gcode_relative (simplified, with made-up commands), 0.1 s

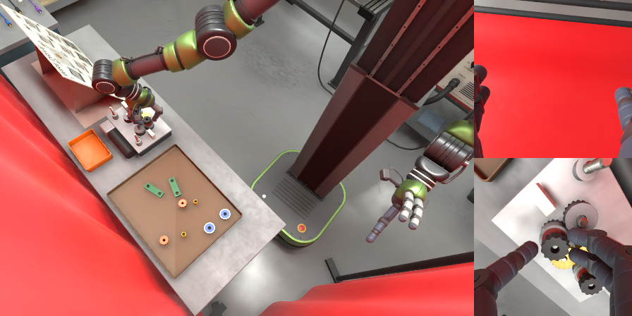R 461 -559 945, 1 1 -100, 77 -63 1, 30, tips 0 -24 145, 12 23 146, -12 23 146. L 360 214 1215, 100 0 7, 7 0 -100, 126, tips 0 75 145, 12 -74 147, -12 -74 147. Base. Camera 721 22 1857, -36 -24 -90, -67 74 7

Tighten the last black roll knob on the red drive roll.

T1 G91 G1 X0.4 Y0.2 Z0.8 A0.1 B-0.4 C11.4 S29.8
